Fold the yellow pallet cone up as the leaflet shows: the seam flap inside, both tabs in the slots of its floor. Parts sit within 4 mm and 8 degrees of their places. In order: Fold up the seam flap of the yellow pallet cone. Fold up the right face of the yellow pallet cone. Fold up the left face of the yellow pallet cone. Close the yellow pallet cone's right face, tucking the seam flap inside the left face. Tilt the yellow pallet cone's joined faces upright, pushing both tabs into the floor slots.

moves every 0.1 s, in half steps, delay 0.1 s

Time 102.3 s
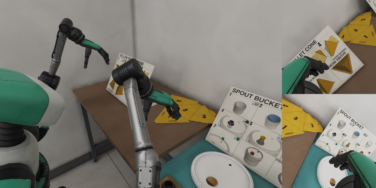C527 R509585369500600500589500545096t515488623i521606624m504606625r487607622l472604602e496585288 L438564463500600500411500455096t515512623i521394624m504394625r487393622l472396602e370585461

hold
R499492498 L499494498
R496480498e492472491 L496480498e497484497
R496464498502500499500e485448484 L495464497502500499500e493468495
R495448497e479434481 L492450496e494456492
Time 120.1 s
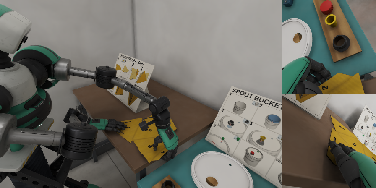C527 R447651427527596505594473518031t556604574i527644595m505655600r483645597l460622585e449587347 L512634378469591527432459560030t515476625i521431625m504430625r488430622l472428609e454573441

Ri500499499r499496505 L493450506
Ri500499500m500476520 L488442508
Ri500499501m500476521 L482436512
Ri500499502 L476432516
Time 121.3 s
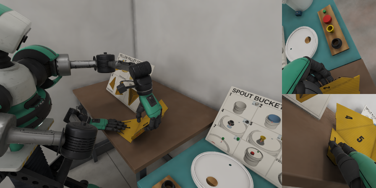C527 R447651427527596505594473518031t556604574i527645595m504654601r482645597l460622585e449587347 L496603386470591527432459561030t515476625i521431625m504430625r487430621l472428609e452562460

Rm500473522 L536532487
L549552477r500503500
Ri500498502r500496504 L552566474
L550574474
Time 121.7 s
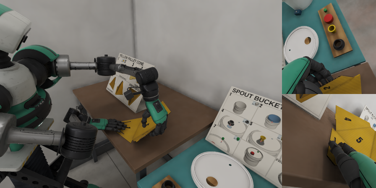C527 R448651427527596505594473518030t556604574i527644596m504654601r482645597l460622585e449587347 L504612382469591527432458560030t515476625i521431625m504431625r487431621l472428609e454565452

Ri500498503m501472523 L544578479
L533580484
Ri499498503 L524576490497500497500r500499500
L515566495492500492500r500498500e495524502
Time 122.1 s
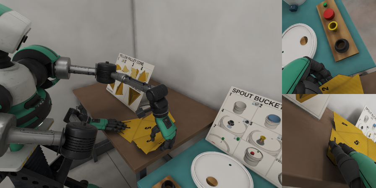C527 R448651427527596505594472518030t556604574i527644596m505654601r482645597l460622585e449587347 L511627379469591527432459560030t515476625i521431625m504431625r487432621l472428609e454571443

L511546500493500491500
L506522502
Rr500496505
Rm501471523 L503504499498500499500
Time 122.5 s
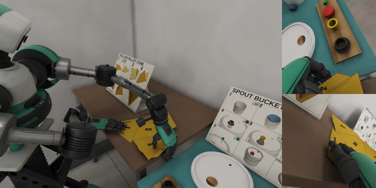C527 R448651427527596505594472518030t556604574i527644596m504654601r482645597l460622585e449587347 L512633378473593524430464562030t515476625i521431625m504431625r487431621l472428609e453573445

hold
Rr500497504 L504502502
Rm500471523r500496504 L503502503t501500500
Rr500495505 L503510503495500496500
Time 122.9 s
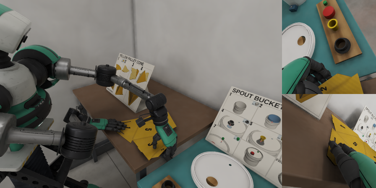C527 R448651427527596505594472518030t556604574i527644596m504654601r482645598l460622585e449587347 L512633378473593524430464562030t515476625i521431625m504431625r487431621l472428609e453573445

Rr500494506 L502516505491500490500
Rr500497503 L498516510485500483500
L496510509479500478500
Rr500497503 L495510511474500474500t499500500
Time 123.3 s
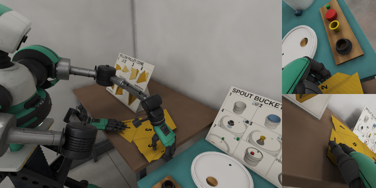C527 R448651427527596505594472518030t556604574i527644596m504654601r482645597l460622585e449587347 L512635379484598515427479565030t515475624i521429625m504431625r487429622l472428609e450576454

Ri500497502 L495512513474498474500
L492510514474498474500
Ri500497503 L489508515476500475500t500502500i500504499r500504499
Ri500496504 L488506519481500479500i500505499
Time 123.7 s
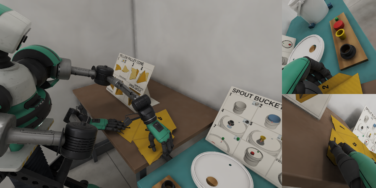C527 R448651427527596505594473518030t556604574i527643596m505654601r483645597l460622585e449587347 L511636380502600498425503566029t515472623i521427626m504429626r487428622l472428609e444581467

L487506521488500486500t500505501i500506499r501505499
L484506522495500496500t500505501i500504499r501503499
L486506522501500503500t500500501i500505499m500504499r500503499
Ri499497504m499471522 L487506521508498508500t501493499i499507499m500506498r500503499
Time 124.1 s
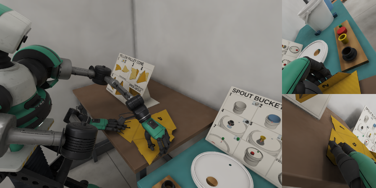C527 R447651427527596505594473519029t556604574i528643597m506654601r483645598l460622585e449587347 L508635382508599493426511566033t515474624i521426626m504426626r488425622l472428609e440582472

L490506519511498511500t501486497i499511498m500509498l500501500
Ri498497504 L491510516513498516500r500503499
Rm497472522r498497503 L492516514516498520500t499509502i500506500m500506499r500506499l500500499
Ri497498503 L494520515519498521500t499513503m500506498l500499500
